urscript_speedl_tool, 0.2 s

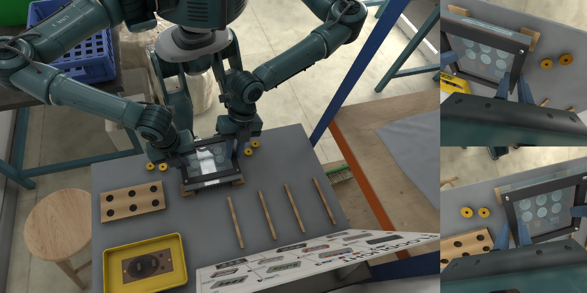R -88 671 334, 17 98 4, 95 -18 24, 18. L 54 668 366, -10 94 -33, 96 18 23, 18. Base. Camera 738, 2 86 50, 100 -3 0

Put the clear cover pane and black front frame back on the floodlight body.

speedl(in_tool([-0.001, -0.003, 0.017, 0.00, 0.00, 0.00]), a=5) # right
rq_move(224) # right
speedl(in_tool([0.006, 0.004, 0.016, 0.00, 0.00, 0.00]), a=5) # left
rq_move(226) # left
set_base([0.000, 0.000, 0.00])
